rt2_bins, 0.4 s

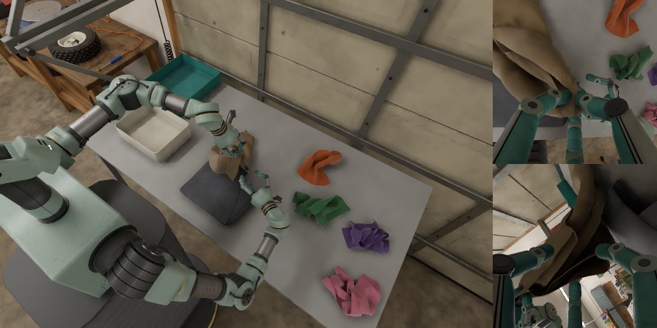R 558 -168 963, 46 88 -11, -83 37 -42, 59, tips 0 -38 147, 32 19 147, -33 19 147. L 568 -103 1102, 30 -25 -92, 63 -68 39, 3, tips 0 6 147, 10 -7 148, -9 -6 148. Base. Camera 66 -508 1959, 45 33 -83, 58 -81 0

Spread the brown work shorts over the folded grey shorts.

0 134 129 121 128 128 128 148 128 128 128 128 128 128 128 128 128 128 128 128 128 128 128 165 128 128 128 128 128 128 128 128 128 128 128 128
